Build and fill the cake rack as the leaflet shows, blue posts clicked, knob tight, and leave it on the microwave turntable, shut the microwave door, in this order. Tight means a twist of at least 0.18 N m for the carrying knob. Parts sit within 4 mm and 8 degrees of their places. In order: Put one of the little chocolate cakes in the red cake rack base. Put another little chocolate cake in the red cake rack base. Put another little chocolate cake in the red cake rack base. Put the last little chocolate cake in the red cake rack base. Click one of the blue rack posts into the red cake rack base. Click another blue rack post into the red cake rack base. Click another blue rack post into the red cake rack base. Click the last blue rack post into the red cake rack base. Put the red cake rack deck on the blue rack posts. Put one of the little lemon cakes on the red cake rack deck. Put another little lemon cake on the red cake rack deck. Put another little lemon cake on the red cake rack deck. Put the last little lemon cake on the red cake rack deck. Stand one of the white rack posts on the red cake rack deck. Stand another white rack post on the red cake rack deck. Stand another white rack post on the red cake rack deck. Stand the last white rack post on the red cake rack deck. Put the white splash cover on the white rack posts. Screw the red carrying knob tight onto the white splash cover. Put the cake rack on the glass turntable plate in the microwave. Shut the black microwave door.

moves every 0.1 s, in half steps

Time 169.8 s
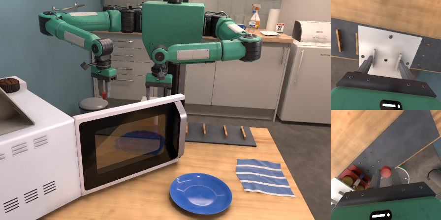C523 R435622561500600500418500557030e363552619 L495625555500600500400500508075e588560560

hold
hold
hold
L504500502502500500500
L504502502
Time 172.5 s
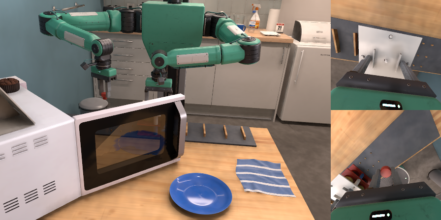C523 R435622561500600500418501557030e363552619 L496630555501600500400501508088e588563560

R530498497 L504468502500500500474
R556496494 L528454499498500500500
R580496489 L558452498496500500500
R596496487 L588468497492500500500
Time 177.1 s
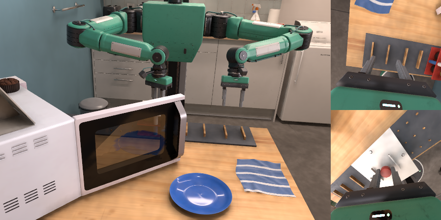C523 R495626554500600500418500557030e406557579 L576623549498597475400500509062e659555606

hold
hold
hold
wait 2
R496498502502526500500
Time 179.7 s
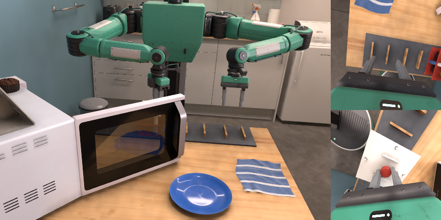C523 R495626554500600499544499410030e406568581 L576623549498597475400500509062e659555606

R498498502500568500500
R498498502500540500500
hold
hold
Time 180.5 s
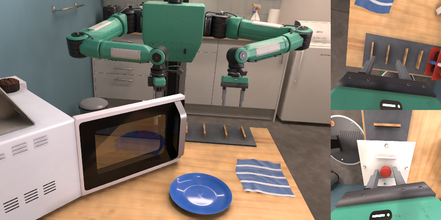C523 R495626554500600499513499401041e406569581 L576623549498597475400500509062e659555606

hold
R498498502500486500500
R498498502500460500500e500490498
R498498502500434500500
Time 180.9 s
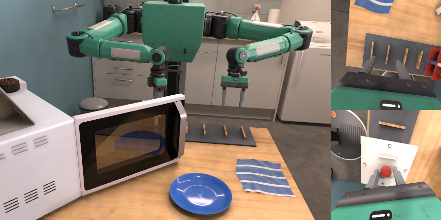C523 R495626554500600500532500405041e406568581 L576623549498597475400500509062e659555606

R500498502500412500500
R500500502500398500500
R498500502500394500500
R498498502500394500500e498484498
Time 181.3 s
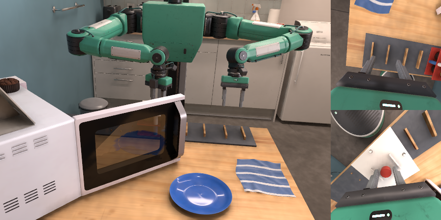C523 R495626554500600500588500452041e406566581 L576623549498597475400500509062e659555606

R498496502500394498500
R498498502498394498500
R498500502498394500500
R498498502500394500500
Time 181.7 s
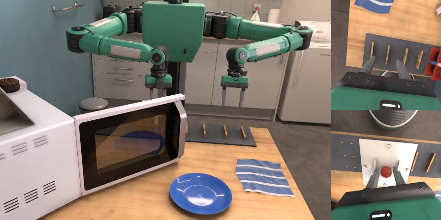C523 R495626554500600499596500528041e406563580 L576623549498597475400500509062e659555606

R498498502500394500500
R498498502500394500500e500484498
R498498502500394500500
R500498502500394500500
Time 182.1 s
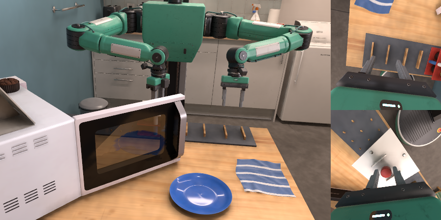C523 R495626554500600500548500588041e406560580 L576623549498597475400500509062e659555606

R498498502500394500500
R498498502498394500500
R498498502500394500500
R498498502500394500500
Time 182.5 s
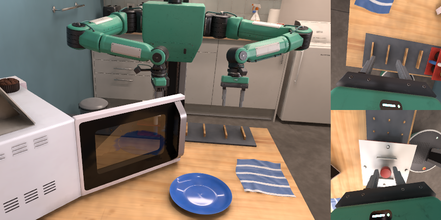C523 R495626554499600499472500596041e406559580 L576623549498597475400500509062e659555606

R500498500500394500500
R498498502500396500500e504490498
R498498502500396500500
R498498502500394500500
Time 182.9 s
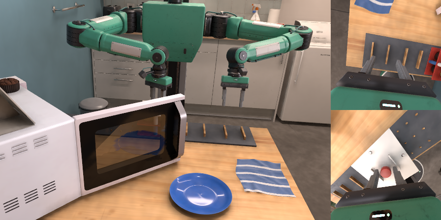C523 R495626554500600499413500549041e406557579 L576623549498597475400500509062e659555606

R498498502500394500500
R498498502500394500500
R498498502500394500500e504488498
R498498502500394500500
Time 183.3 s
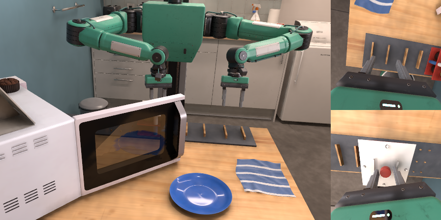C523 R495626553500600499404500472041e406555579 L576623549498597475400500509062e659555606

R498498502500394500500
R498500502500404500500
R498500502500420500500
R500498502500446500500
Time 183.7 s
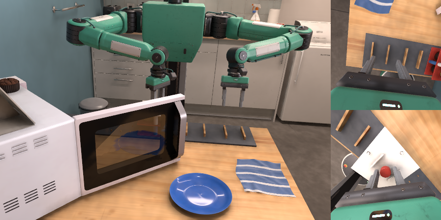C523 R495626554500600500440500420041e407554579 L576623549498597475400500509062e659555606

R500498502500476500500
hold
R498498502
R498498502500500500460
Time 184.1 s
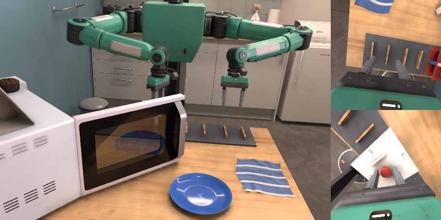C523 R495626554500600500445500416041e407554579 L576623549498597475400500509062e659555606

hold
hold
hold
R498498502498514500500
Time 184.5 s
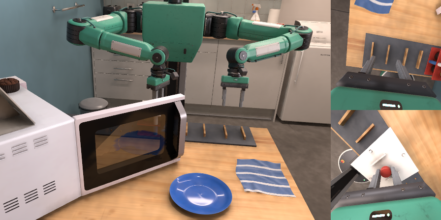C523 R495626554500600500444500417030e407554579 L576623549498597475400500509062e659555606

R498498502498540500500
R498498502500568500500
R498498502500588500500
R498498502500600500500e500504500
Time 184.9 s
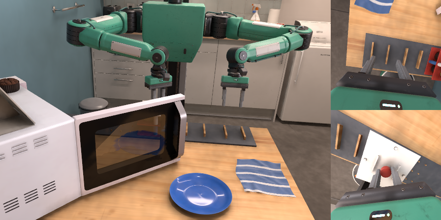C523 R495626554500600499410500457030e407555579 L576623549498597475400500509062e659555606

R498498502500606500500
R498498500500608500500
R498498500500606500500
R498498500500606500500
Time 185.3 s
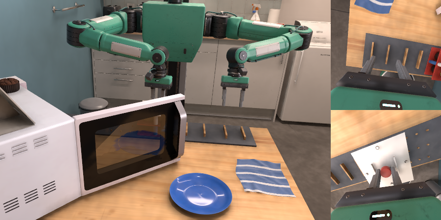C523 R495626554500600500406500533030e407557579 L576623549498597475400500509062e659555606

R498498500500606500500
R498498502498606500500e500502500
R496498502498608500500
R496498502500608500500
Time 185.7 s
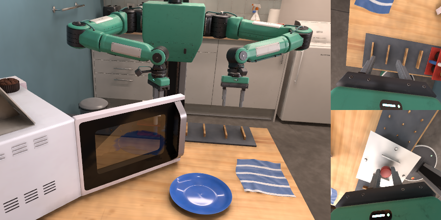C523 R495626554500600499458500591030e406558579 L576623549498597475400500509062e659555606

R498498502500606500500
R498498502500606500500
R498498502500606500500
R498498502500606500500
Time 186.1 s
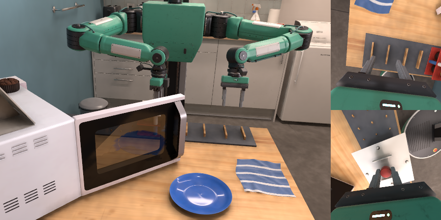C523 R495627554500600500534500594030e406560580 L576623549498597475400500509062e659555606

R498498502500606500500e500504500
R498498502500606500500
R498498502500606500500
R498498502500606500500
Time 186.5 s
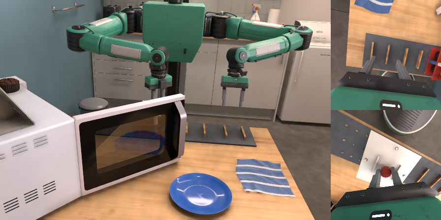C523 R495627553500600500590500543030e406562580 L576623549498597475400500509062e659555606

R498498502500608500500
R498498502500608500500
R498498502500606500500
R498498502500606500500
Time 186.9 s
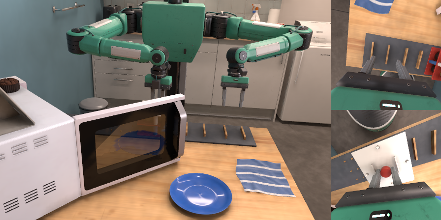C523 R495627553500600500594500466030e406565580 L576623549498597475400500509062e659555606

R498498502500606500500
R498498502500606500500e498508502
R498498502500606500500
R498498502500598500500
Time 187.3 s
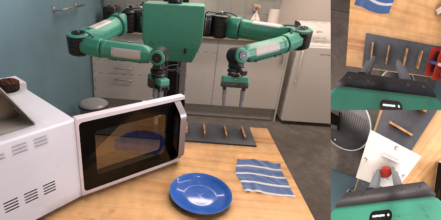C523 R495627554500600500543500410030e406567581 L576623549498597475400500509062e659555606

R498498502500580500500
R498498502500554500500
R498498502498526500500
hold
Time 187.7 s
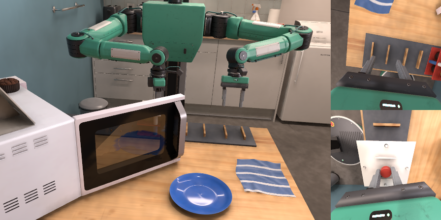C523 R495627554500600500511500401030e406569581 L576623549498597475400500509062e659555606

R498498502500500500500
hold
hold
R498498502500500500511
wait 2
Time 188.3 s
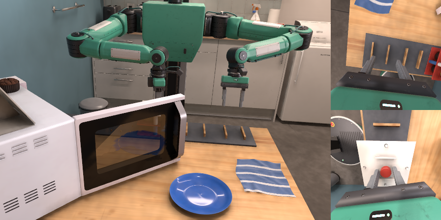C523 R495627554500600500511500401041e406569581 L576623549498597475400500509062e659555606

hold
R500498502498484500500
R500498502498460500500
R498498502500434500500
